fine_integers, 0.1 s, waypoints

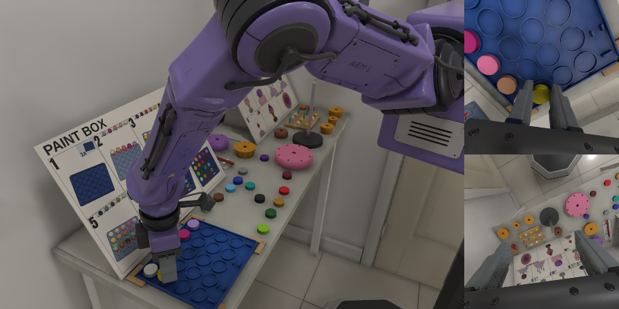R 381 -187 1215, 0 0 -100, 0 100 0, 94. L 339 529 813, 0 0 -100, -87 50 0, 26. Base. Camera -70 778 1335, 60 -63 -50, -73 -69 0
38056,-18711,121535,-27,31406,25,9400,33883,52891,81268,-15708,27171,-18,2649,0,0,0

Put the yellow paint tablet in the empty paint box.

38117,-18682,121542,-23,31403,22,9400,33607,52916,81052,-15704,27174,-25,2155,81,-9,-2
